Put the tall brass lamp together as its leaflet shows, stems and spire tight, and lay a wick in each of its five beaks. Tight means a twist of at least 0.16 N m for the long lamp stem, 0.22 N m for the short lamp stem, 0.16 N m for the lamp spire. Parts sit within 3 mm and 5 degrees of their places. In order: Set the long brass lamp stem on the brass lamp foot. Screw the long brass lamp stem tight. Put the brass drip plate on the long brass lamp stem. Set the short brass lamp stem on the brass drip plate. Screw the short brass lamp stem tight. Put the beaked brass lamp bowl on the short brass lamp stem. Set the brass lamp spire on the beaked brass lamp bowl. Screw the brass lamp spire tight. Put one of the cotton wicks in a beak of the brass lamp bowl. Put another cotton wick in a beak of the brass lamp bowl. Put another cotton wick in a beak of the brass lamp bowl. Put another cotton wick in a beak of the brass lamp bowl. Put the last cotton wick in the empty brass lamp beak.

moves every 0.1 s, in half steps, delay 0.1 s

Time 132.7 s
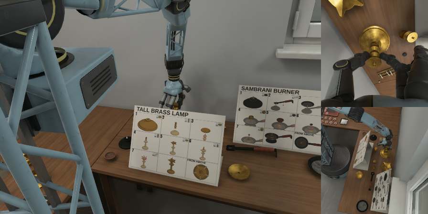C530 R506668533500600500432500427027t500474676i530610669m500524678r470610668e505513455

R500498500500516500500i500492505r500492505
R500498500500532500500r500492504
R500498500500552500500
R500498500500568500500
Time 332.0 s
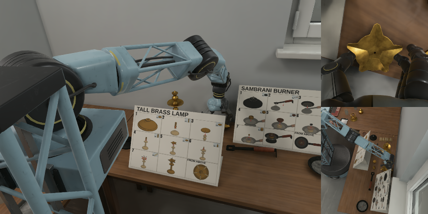C530 R563694528496600500400496496103t500437676i530596676m500564678r470606672e522565439

R497488500
R497488500
R497488500
R500488500
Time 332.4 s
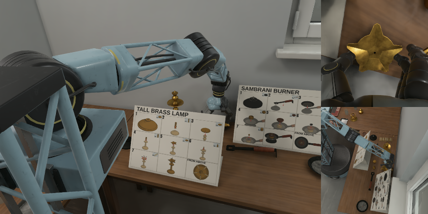C530 R562693528496600500400496496103t500437676i530595676m500564678r470606672e523562439

R501490499
hold
R499496499
hold
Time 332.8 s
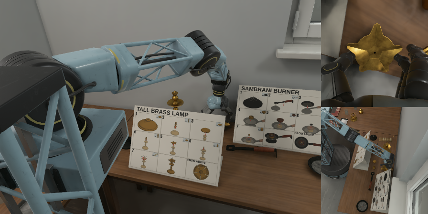C530 R562691527496600500400496496103t500437676i530595676m500564678r470606672e524561439

hold
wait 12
R499494501
R497490500
R493484499
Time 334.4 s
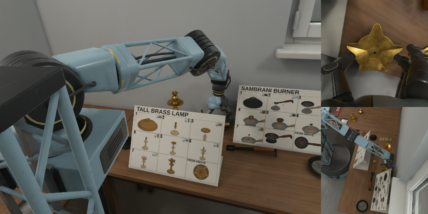C530 R562691527496600500400496496103t500437676i530595676m500564678r470606672e524560439

R490478496
R486468494
R483460494e514450489
R477452494
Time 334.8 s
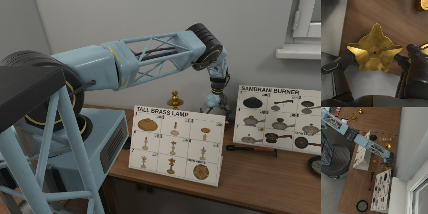C530 R560687527496600500400496496103t500437676i530595676m500564678r470606672e525554438

R476446496
R479440496497500500500
R483436494
R489434494496500501500
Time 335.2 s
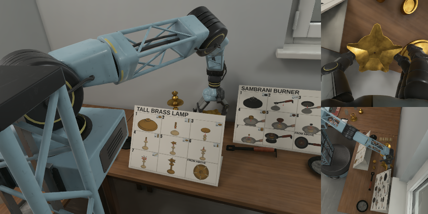C530 R555676526497600499400497496103t500437676i530595676m500564678r470606672e527541436

R493434496
R492436497494500503500e503462492
R492436497
R492436497496500501500
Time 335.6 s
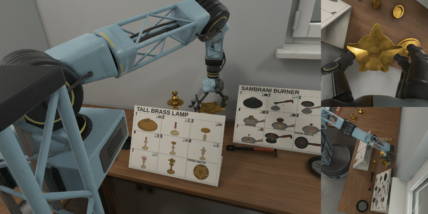C530 R553663525496600497400496496103t500437676i530595676m500564678r470606672e528530434

R496436499496500501500
R496436499
R497438500
R499436499
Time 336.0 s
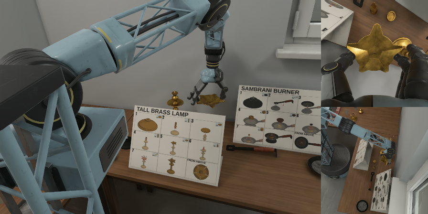C530 R552650524496600495400495496103t500437676i530595676m500564678r470606672e527521433

R496436499
R494438500
R493444501
R483452503
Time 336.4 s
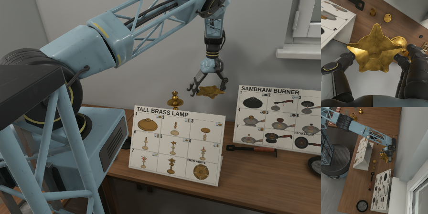C530 R551637524496600495400495496103t500437676i530595676m500564678r470606672e527512431

R470460507
R458472512e487482501
R451480513
R445486513
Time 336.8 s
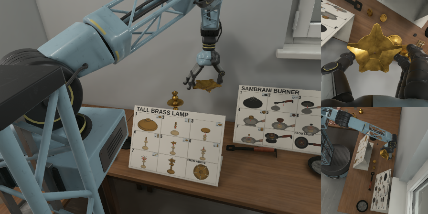C530 R546629526496600495400495496103t500437676i530595676m500563678r470606672e524506430

R441486517
R436490516
R439490516
R441492512
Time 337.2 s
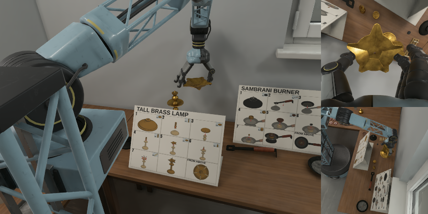C530 R533627529496600495400496496103t500437676i530595676m500563678r470606672e520502433

R439494513
R439496516
R439498516
R442504513
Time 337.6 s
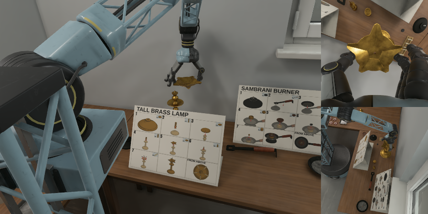C530 R521626532496600495400496496103t500438676i530595676m500563678r470606672e515499436

R446512509
R456516510e492510514
R468518507
R480520506
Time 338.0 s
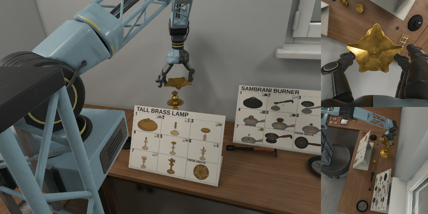C530 R509628534496600494400496496103t500438676i530595676m500563678r470606672e511499440

R487518504
R494514503
R499508499
R500504497
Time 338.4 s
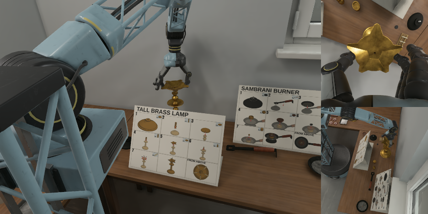C530 R506632536496600494400495496103t500438676i530595676m500563678r470606672e510501442

hold
R500498500
hold
hold
hold
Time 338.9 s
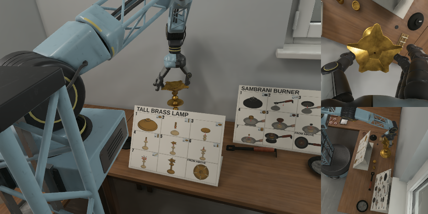C530 R506633535495600494400495496103t500438676i530595676m500563678r470606672e510502442

R500500500
hold
R500502500497500500500
R499502499
R499504499497500500500
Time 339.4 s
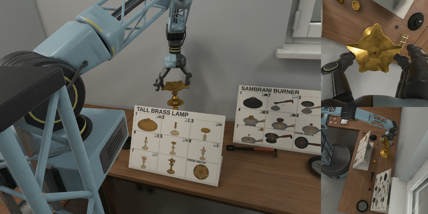C530 R506633535495600494400495496103t500438676i530595676m500563678r470606672e510502442

R500504500
R500502500
R499502499
hold
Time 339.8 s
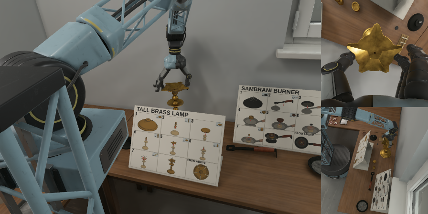C530 R506635535495600493400495496103t500438676i530595676m500563678r470606672e510504443

R500498500499500501500
hold
hold
hold
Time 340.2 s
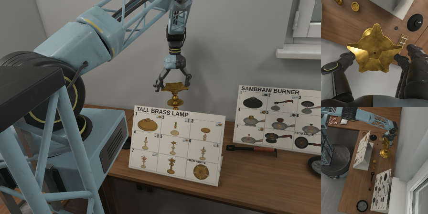C530 R506635535495600492400494496103t500438676i530595676m500563678r470606672e510504443

hold
R499498499
R500500497
R500500497
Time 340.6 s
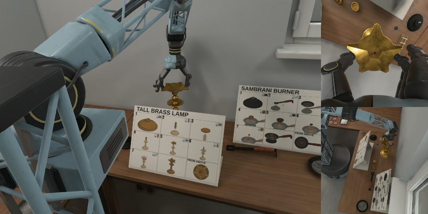C530 R506635535495600492400494496103t500438676i530595676m500563678r470606672e510504443

R499500499
R499500499
R499502499
hold
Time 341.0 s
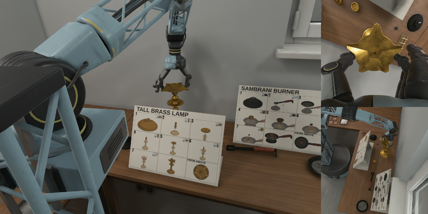C530 R506635535495600492400494496103t500438676i530595676m500563678r470606672e510504443

R500502500
R500502500
R500502500
R500502500
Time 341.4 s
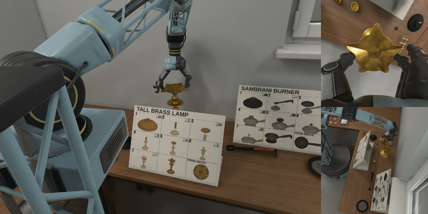C530 R506636535495600492400494496102t500438676i530595676m500563678r470606672e510505443

hold
R499502499
R499502499
R500502500
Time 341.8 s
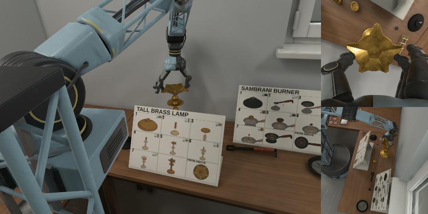C530 R506637535495600492400494496102t500438676i530595676m500563678r470606672e510505444

hold
R500500500
R500502500
hold
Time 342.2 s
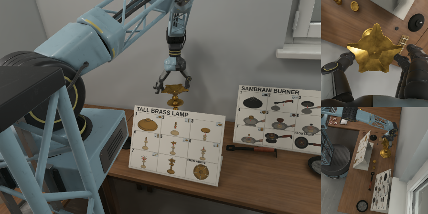C530 R506638535495600492400494496102t500438676i530595676m500563678r470606672e510506444

R500502500
hold
R500504500
hold
R500504500
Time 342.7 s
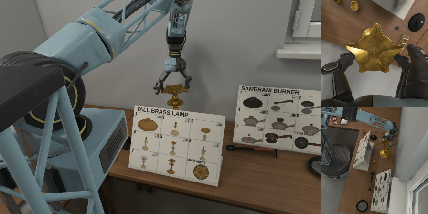C530 R506638535495600492400494496101t500438676i530595676m500563678r470606672e510506444

R501504499
R501506499
hold
hold
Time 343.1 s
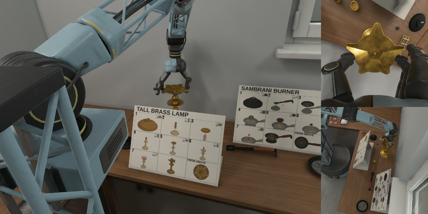C530 R506640535495600492400494496095t500440676i530595676m500558678r470606672e510507444

Rt500515499i500499500m500482499
R497496500t500516499
R497498500t500512500m500488500
Rt500503500i500501500m500496500r500501500
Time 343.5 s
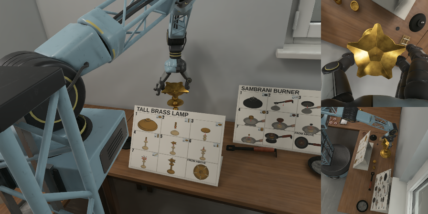C530 R506640535495600492400494496087t500443676i530594676m500553678r470606672e510507444

Rt500499500m500500501
Rt500499500
Rt500499500m500499500r500500501
Rm500500499r500498502
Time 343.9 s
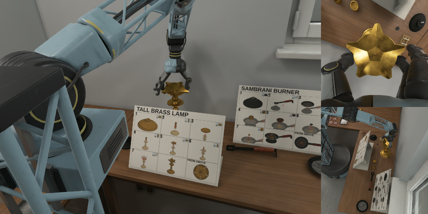C530 R506640535495600492400494496092t500439676i530595676m500555679r470606671e510507444

Rt500498501m500502500r500499501
Rt500491501i500510495m500509500r500506496
Rt500480500i500518490m500518499r500510493
Rt500478499i500519488m500524498
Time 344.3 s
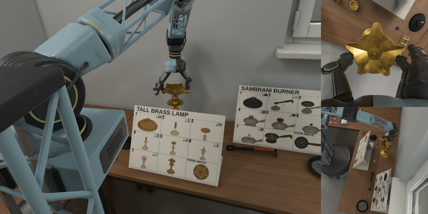C530 R506640535495600492400494496105t500433677i530601673m500561679r470609670e510507444

Rt500482499i500516489m500520499r500506496
Rt500488499i500512491m500510500r500505496
Rt500493499i500508494m500502500r500506495
Rt500498500i500504496m500498501r500508493
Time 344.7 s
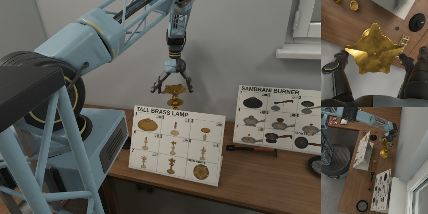C530 R506640535495600492400494496149t500411676i530621660m500583677r470616664e510507444

Ri500502498r500508493
Rt500502500i500501499
Rt500503500i500505496
Rt500503500
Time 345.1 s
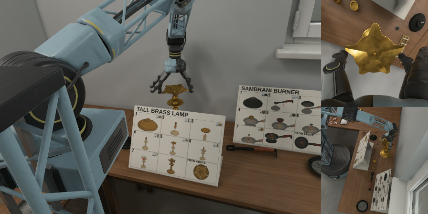C530 R506640535495600492400494496147t500412676i530622660m500581678r470624657e510507444

Rt500503500i500502498
hold
Rt500502500
R500498500
R500490500
R500480500
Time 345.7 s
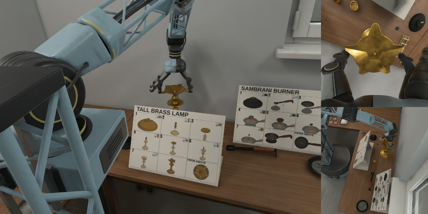C530 R506640535495600492400494496142t500416676i530625657m500581678r470625657e510507444

R499466499
R499460499
R500464500
R501472501
